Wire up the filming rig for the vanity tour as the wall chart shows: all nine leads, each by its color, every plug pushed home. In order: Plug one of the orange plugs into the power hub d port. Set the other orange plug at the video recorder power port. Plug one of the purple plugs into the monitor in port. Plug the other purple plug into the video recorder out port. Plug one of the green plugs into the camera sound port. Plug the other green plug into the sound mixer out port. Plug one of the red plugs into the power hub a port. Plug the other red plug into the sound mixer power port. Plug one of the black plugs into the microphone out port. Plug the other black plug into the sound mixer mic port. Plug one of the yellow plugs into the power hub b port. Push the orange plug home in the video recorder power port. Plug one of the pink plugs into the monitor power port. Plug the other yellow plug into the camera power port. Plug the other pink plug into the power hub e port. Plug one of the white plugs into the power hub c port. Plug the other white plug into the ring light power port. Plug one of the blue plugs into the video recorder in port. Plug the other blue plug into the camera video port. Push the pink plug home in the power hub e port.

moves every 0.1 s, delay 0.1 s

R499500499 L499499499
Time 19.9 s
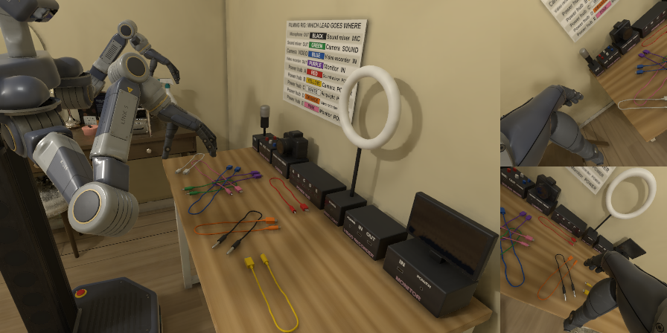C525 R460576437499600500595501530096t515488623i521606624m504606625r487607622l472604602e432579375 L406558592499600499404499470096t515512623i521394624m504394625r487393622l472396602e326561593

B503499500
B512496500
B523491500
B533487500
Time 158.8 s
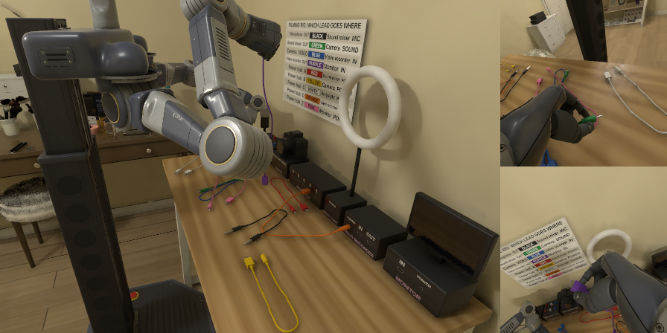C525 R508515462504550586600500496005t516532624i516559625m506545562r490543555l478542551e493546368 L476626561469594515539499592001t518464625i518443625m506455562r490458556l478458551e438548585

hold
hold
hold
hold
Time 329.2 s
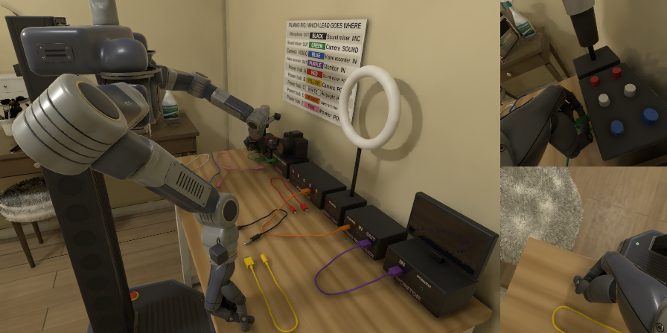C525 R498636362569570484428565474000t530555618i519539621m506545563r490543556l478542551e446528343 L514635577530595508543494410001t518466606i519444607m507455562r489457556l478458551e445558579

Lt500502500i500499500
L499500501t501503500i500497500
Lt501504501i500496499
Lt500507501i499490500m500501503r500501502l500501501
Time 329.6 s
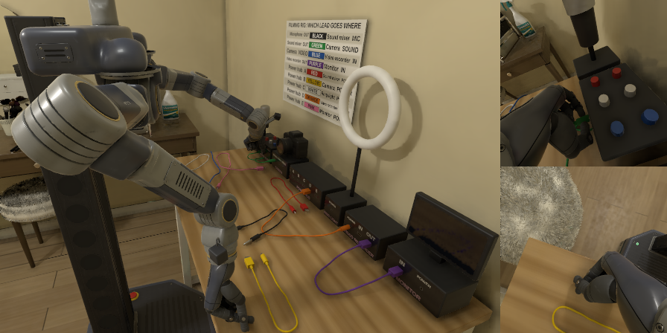C525 R498636362569570484428565474000t530555618i519539620m506545563r490543556l478542551e446528343 L514635577529595508543494410005t518468606i519442608m507455562r489457556l478458551e445558579

Lt499509500i499491500m500501506r501503503l501502505
Lt499504499i499493500m500500507r500502506l500501503
Lm500500506r500501504l501502505
L499499500t499502500i499495500m500500505l500501504
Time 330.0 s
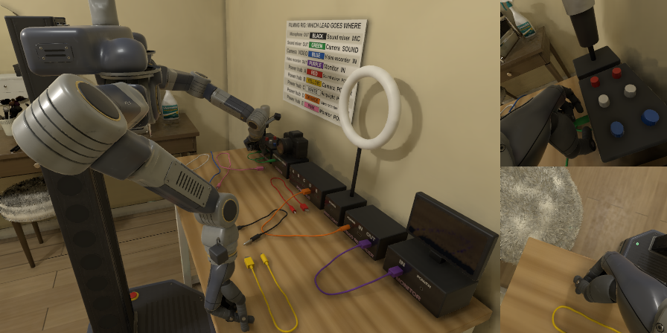C525 R498636362569570484428565474000t530555618i519539620m506545563r490543556l478542551e446528343 L514635577530595508543494410017t517476606i518432607m507456569r490460561l478459555e445558579

L497494500t498511504i498488504m499501504r500500502
L495489500t497516511i498485511r500500502l500500502
L495486499t498514511m500500502r500500502
L495486497t498507507i499493506r500500502l501500501e496497504
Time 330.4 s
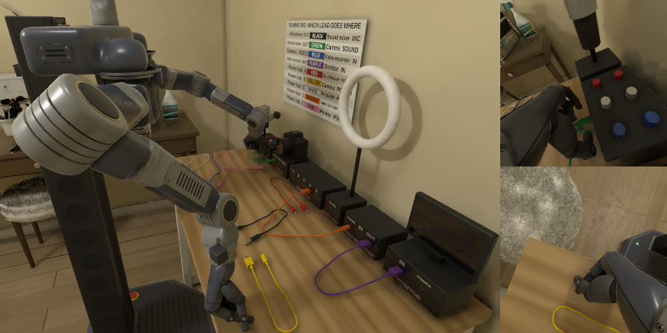C525 R498636362569570484428565474000t530555618i519539620m506545563r490543556l478542551e446528343 L512632577530595508543494410036t515488614i515418615m506457573r490460563l478461559e443556580

L493487495500501501500t498502502i500497502r500500502
L492487492500502502500t499500501r500500502
L493487483501503503500t501500500
L494489473501504505500
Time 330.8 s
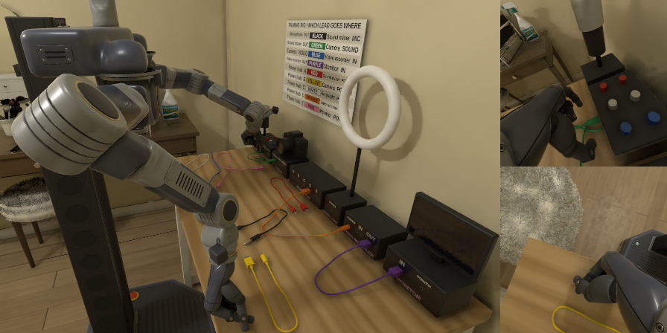C525 R498636362569570484428565474000t530555618i519539620m506545563r490543556l478542551e446528343 L510626574528596507542495409042t513492619i515413619m506456574r490460566l479461559e443554581

L498493467501503505500
L503497465501502504500
L507499463500500503500e528497479
L509500461499499503500
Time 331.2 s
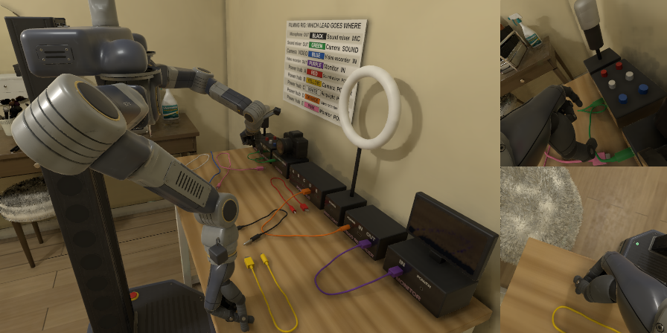C525 R498636362569570484428565474000t530555618i519539620m506545563r490543556l478542551e446528343 L510624559522597508538499407043t515492618i515413619m506456574r490460566l479461559e453554574

L511500460498499503500e529498473
L511500459498499503500e530493470
L511501461
L510504463499500502500e524496469
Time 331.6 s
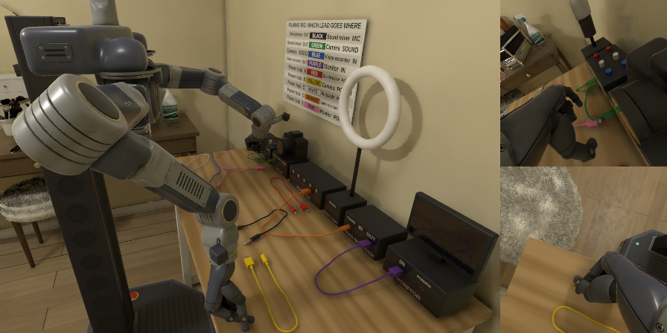C525 R498636362569570484428565474000t530555618i519539620m506545563r490543556l478542551e446528343 L515624541517598507539499408043t515492618i515413619m506456574r490460566l479461559e466552561

L512506466499499502500e523495467
L515507469499499501500
L516510474499499501500
L515511478
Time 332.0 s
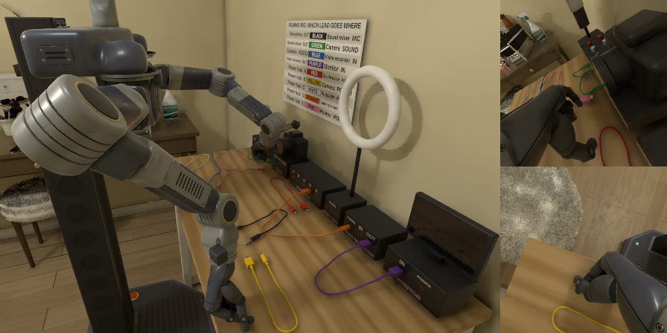C525 R498636362569571484428564474000t530555618i519539620m506545563r490543556l478542551e446528343 L521628525515599506541499409043t515492618i515413619m506456574r490460566l479461559e474552546

L514511482499499500500
L512510485499499500500
L510509488
L509507491
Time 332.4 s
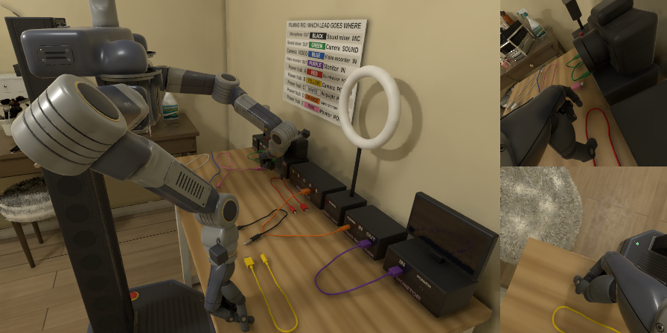C525 R498636362569570484428564474000t530555618i519539620m506545563r490543556l478542551e446528343 L527632518514599505542499409043t515492618i515413619m506456574r490460566l479461559e477555535

L507506492500500500500
L505505493
L502502496
hold
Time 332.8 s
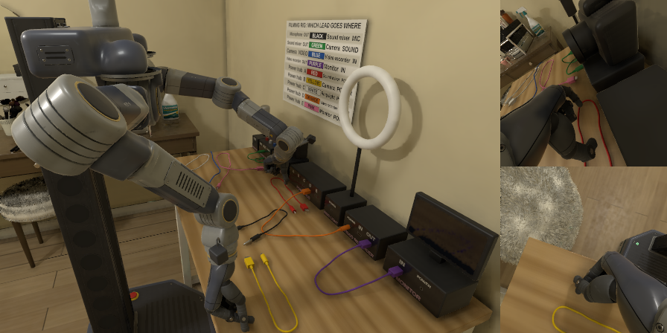C525 R498636362569570484428565474000t530555618i519539620m506545563r490543556l478542551e446528343 L530635514513599505542499409043t515492618i515413619m506456574r490460566l479461559e478557529

hold
hold
hold
L499501500498499500500
